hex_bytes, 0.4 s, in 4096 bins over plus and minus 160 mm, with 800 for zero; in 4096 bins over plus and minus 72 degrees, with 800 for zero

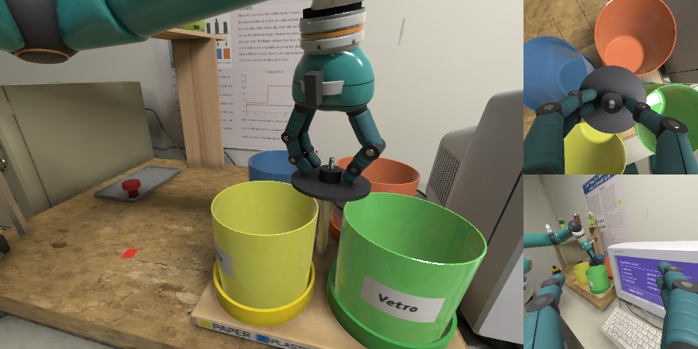R 416 -21 -59, -45 7 89, 89 14 44, 126, tips 0 -75 146, 12 74 147, -12 74 147. L 93 115 298, 16 96 22, 75 3 -66, 42, tips 0 29 145, 12 -28 147, -12 -32 146. Base. Head 30 23. Camera 283, 0 39 92, 100 0 0

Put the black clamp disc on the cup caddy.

8008008008008008000008008008008008008008008008008507F26EA80A7FC7E5AA580080080080080080080082B805800800800800800
